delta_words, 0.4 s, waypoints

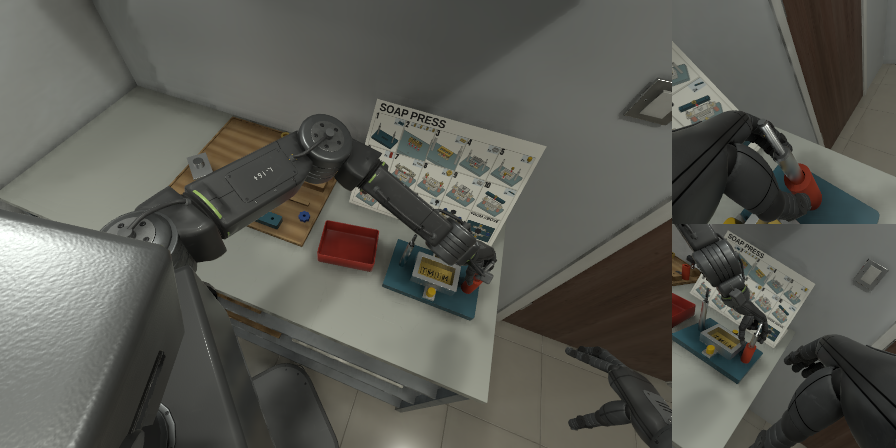R 376 503 51, -21 96 19, 31 -12 94, 81, tips 13 -10 103, 18 89 104, 3 90 105, -11 90 102, -24 88 86. L 355 651 298, 22 94 -25, -79 2 -62, 42, tips 13 -12 104, 20 -66 105, 5 -66 105, -8 -34 55, -18 -34 50. Base. Camera 753, 3 83 55, 100 -4 0

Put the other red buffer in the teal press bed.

R away 1t500500500 L left 97 up 18 away 115 tipnear 1 ccw 20 tipright 1t499500500i500500500m500500500r500500500l500501500 B500500500
